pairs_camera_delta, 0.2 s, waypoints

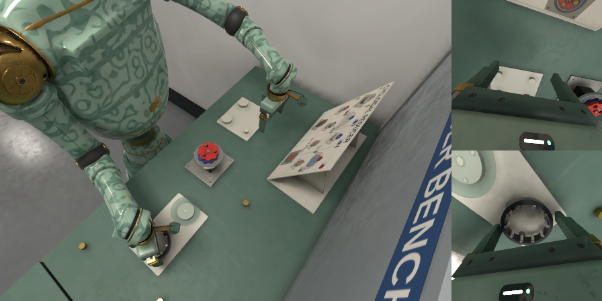R -214 280 737, 1 53 85, 35 79 -50, 110. L 166 -115 894, 1 54 84, -64 65 -41, 108. Base. Camera 806, -1 -54 -84

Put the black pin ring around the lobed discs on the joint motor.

R: position x=+0 y=+0 z=+1 rotation rx=-0.1 ry=+0.0 rz=+0.0 | L: position x=+0 y=+0 z=+0 rotation rx=+0.0 ry=-0.1 rz=+0.0
